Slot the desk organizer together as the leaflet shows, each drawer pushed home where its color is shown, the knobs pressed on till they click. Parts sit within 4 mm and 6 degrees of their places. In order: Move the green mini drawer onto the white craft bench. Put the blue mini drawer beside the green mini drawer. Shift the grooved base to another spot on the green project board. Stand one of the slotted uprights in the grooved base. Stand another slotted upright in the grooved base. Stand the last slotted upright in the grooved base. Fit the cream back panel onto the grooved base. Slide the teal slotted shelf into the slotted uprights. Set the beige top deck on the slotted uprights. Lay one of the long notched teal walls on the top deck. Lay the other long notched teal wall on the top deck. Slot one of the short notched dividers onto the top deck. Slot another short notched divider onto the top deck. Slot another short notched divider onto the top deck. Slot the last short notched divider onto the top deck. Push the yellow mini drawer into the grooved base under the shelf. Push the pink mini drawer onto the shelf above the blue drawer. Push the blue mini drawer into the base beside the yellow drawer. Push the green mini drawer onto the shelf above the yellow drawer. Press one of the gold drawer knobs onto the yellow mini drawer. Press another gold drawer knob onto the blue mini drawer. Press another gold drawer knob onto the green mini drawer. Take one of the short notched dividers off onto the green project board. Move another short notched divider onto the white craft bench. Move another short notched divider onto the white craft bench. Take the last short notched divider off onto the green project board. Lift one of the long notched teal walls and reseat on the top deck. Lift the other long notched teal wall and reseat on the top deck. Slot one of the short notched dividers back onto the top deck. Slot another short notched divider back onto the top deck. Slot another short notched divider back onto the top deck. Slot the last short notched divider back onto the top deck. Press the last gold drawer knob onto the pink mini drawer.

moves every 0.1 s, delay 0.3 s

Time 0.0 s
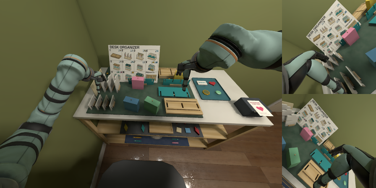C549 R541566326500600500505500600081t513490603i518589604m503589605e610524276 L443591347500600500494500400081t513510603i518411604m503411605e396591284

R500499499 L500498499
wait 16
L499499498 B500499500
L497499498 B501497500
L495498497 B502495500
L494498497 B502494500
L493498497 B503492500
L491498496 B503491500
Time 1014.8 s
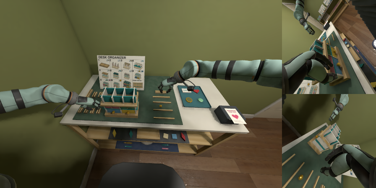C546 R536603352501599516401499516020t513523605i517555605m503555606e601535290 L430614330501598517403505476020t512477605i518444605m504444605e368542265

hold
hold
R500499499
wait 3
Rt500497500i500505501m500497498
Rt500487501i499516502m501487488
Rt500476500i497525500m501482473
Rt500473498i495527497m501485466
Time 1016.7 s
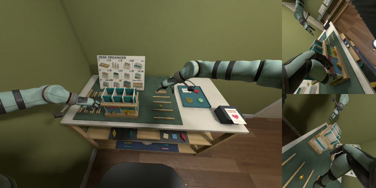C546 R536603352501599516401499516061t512489603i513589604m505537562e601535290 L430614330501598517403505476020t512477605i518444605m504444605e368542265

R506505506511490496500e499502501
R507507508515486494500e498502502
R508509510519482493500e498503502
R510511512522479491500e499505502
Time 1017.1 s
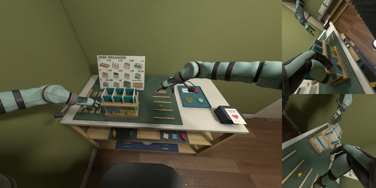C546 R537605354503597523400500510061t513489603i513589604m505537562e602536290 L430614330501598517403505476020t512477605i518444605m504444605e368542265

R511510515526476488500e499505502
R511512516529472485500e499507502
R511509517531469483500e499507502
R511509516533467481500e499507502
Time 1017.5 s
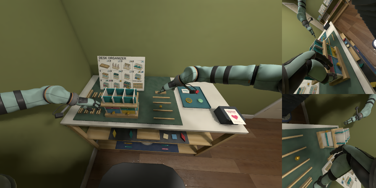C546 R541610360504585552403515483061t513489603i513589604m505537562e601537291 L430615330501598517403505476020t512477605i518444605m504444605e368542265

R510509515535465478500e499508502
R508507514537464475500e499508502
R506507511537462473500e499509502
R504507507537461472500e499508501
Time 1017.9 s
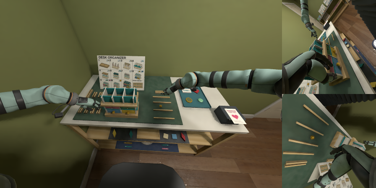C546 R544613368492557581423548458061t513489603i513589604m505537562e601540291 L430615330501598517403505476020t512477605i518444605m504444605e368542265

R503506504538461470500e499508501
R502507500538461469500e499508501
R501509496537462468500
R500509493536464467500
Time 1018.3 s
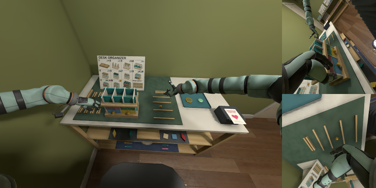C546 R546616374456519588477592468061t513489603i513589604m505537562e601544291 L430615330501598517403505476020t512477605i518444605m504444605e368542265

R500511490534465468500e499508501
R500511489533466469500e502511499
R501512488531469470500e501510499
R502513487529472472500e500508500
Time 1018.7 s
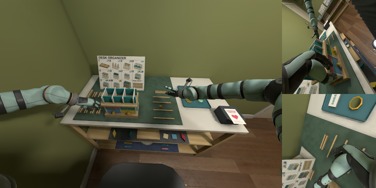C546 R545620371415512552533589533061t513489603i513589604m505537562e601546292 L430615330501598517403505476020t512477605i518444605m504444605e368543265

R503512487527475474500e500507500
R503512488524477477500e500507500
R503509490521480480500e500506500
R503509491517484483500e500505500
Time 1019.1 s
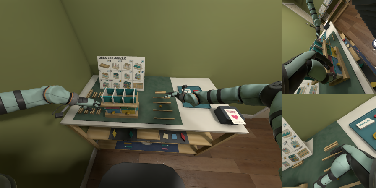C546 R545627366410537521537544582061t513489603i513589604m505537562e601550292 L430615330501598517403505476020t512477605i518444605m504444605e368542265

R503507493514488486500
R502504495510491490500
R501501496506494494500
R500500497
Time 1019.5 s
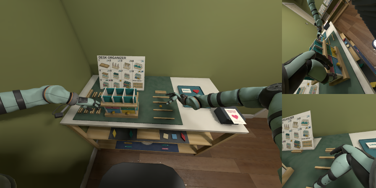C546 R547633362420559511520509598061t513489603i513589604m505537562e602552291 L430615330501598517403505476020t512477605i518444605m504444605e368542265

hold
hold
hold
hold
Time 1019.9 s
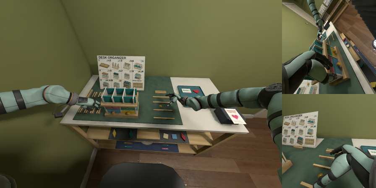C546 R547634361424564510513500599061t513489603i513589604m505537562e601552292 L430615330501598517403505476020t512477605i518444605m504444605e368542265

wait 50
R500499499t500502501i500499501
R500501499t500505502i499496502
R499503498
R499505498501500500500t500501500i500499500
R499507499t500505500i500496500
R499509499t500508500i500491500
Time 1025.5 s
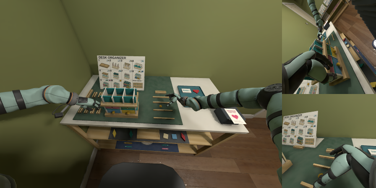C546 R547635361424564510513500599057t513492604i513586605m505537562e601553292 L430615330501598517403505476020t512477605i518444605m504444605e368542265

R499510499t500510501i500490501
R498511499t500505501i500494501
R498510498t500501500i500498500
R499510498t500505500i500494500
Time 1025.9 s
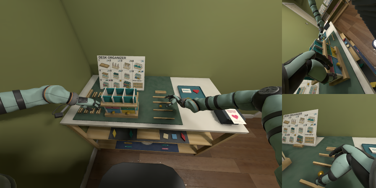C546 R547639361424564510513500599046t513499604i513579605m505537562e600556292 L430615330501598517403505476020t512477605i518444605m504444605e368542265

R498508499t500509499i500490499
R499506499t500509500i500489500
R500504499t500509500i500495500
R500502499t500499500i500499500
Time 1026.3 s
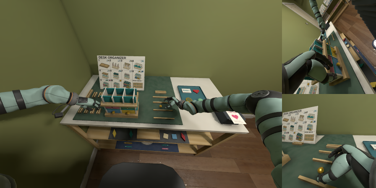C546 R546644360424564510513500599038t513504605i513572606m505537562e599560293 L430615330501598517403505476020t512477605i518444605m504444605e368542265

Rt500503499i500494499m500500499
Rt500500499i500497500m500500501
Rt500504500m500500501
Rt500503500i500498500m500500501
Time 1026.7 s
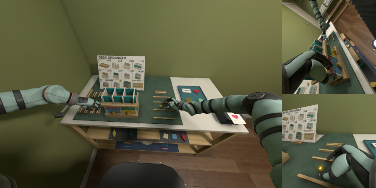C546 R545646360424564510513500599027t513511605i513565605m505537562e598563293 L430615330501598517403505476020t512477605i518444605m504444605e368542265

Rt500501500i500501500
Rt500502500i500498500
Ri500501500
hold
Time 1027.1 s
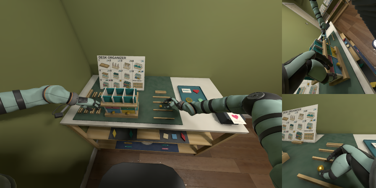C546 R545646361424564510513500599021t513515604i513561605m505536563e598563293 L430615330501598517403505476020t512477605i518444605m504444605e368542265

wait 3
R499499499
R499500499
R499501499
R498502499
R497502499500500501500
R498502499
